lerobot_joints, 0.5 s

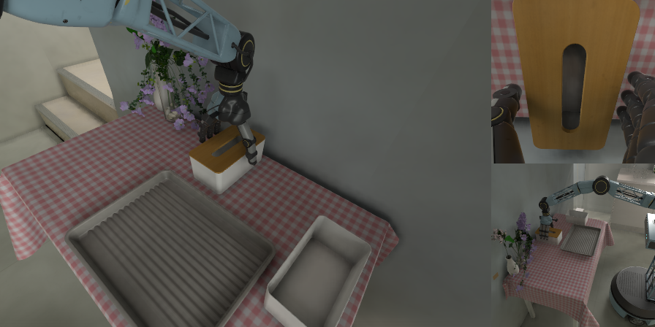R joints -1 71 11 47 -10 63 -80, 972 83 95, 0 1 -100, 1 100 1, 150, tips 0 -89 176, 30 87 178, 0 84 178, -30 84 178. Torso joints 530. Camera 545 -284 550, 59 42 -69, 62 -78 6
{"j1.pos": -0.9, "j2.pos": 70.8, "j3.pos": 10.6, "j4.pos": 47.0, "j5.pos": -10.4, "j6.pos": 62.6, "j7.pos": -80.3, "grip.pos": 99, "thumb_x.pos": 0.0, "thumb_y.pos": -89.1, "thumb_z.pos": 175.9, "index_x.pos": 30.3, "index_y.pos": 86.7, "index_z.pos": 178.0, "middle_x.pos": 0.0, "middle_y.pos": 84.4, "middle_z.pos": 178.5, "ring_x.pos": -30.3, "ring_y.pos": 84.4, "ring_z.pos": 178.5, "t1.pos": 529.9}

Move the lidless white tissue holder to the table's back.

{"j1.pos": 2.0, "j2.pos": 61.5, "j3.pos": 9.6, "j4.pos": 55.6, "j5.pos": -8.4, "j6.pos": 62.5, "j7.pos": -83.2, "grip.pos": 100, "thumb_x.pos": 0.0, "thumb_y.pos": -93.1, "thumb_z.pos": 176.0, "index_x.pos": 30.3, "index_y.pos": 90.7, "index_z.pos": 178.1, "middle_x.pos": 0.0, "middle_y.pos": 91.0, "middle_z.pos": 178.5, "ring_x.pos": -30.3, "ring_y.pos": 90.9, "ring_z.pos": 178.0, "t1.pos": 529.9}
